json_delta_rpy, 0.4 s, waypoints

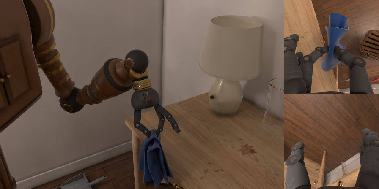R 579 -237 18, 0 0 -100, 0 100 0, 126, tips 0 -75 145, 23 74 147, 0 74 147, -23 74 147. L 483 207 171, 30 -32 -90, -90 -40 -16, 3, tips 0 11 144, 23 -77 145, 0 -10 146, -23 -78 145. Camera 651 -502 722, -24 84 -49, 96 27 -1

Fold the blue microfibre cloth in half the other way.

{"left": {"position": {"x": -0.2, "y": 0.3, "z": -0.2}, "grip": 0.00, "thumb": {"thumb_x": 0.0, "thumb_y": -14.9, "thumb_z": -7.0}, "index": {"index_x": 0.0, "index_y": -0.1, "index_z": -0.1}, "middle": {"middle_x": 0.0, "middle_y": 22.6, "middle_z": -12.2}, "ring": {"ring_x": 0.0, "ring_y": 0.3, "ring_z": 0.1}}}
